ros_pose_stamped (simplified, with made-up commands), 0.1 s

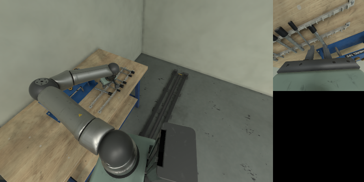R 315 -443 107, 44 -7 -90, 49 85 18, 29. Base. Camera -50 78 828, 14 -58 -80, -97 -24 0
pose: {position: {x: 0.3153, y: -0.4434, z: 0.1070}, orientation: {x: 0.271, y: 0.935, z: 0.029, w: 0.225}}
gripper: {position: 0.0290}
base: {forward: 0.0000, left: 0.0000, turn_left: 0.000}

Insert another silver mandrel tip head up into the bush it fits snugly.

pose: {position: {x: 0.3209, y: -0.4413, z: 0.0950}, orientation: {x: 0.195, y: 0.954, z: 0.019, w: 0.228}}
